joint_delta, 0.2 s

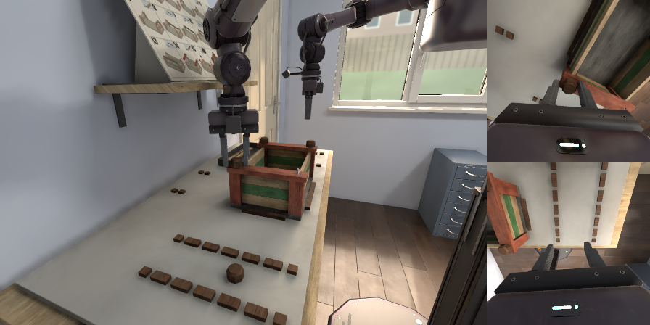R joints 91 43 -107 110 -75 -5 146, 425 -167 195, 0 0 -100, 17 -98 0, 60. L joints 80 44 -101 85 -71 -5 68, 508 247 138, 0 0 -100, -89 -45 0, 38. Torso joints 947. Camera 251 702 323, 43 -83 -34, -89 -45 -3

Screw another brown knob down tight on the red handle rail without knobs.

L482502526495490489747500
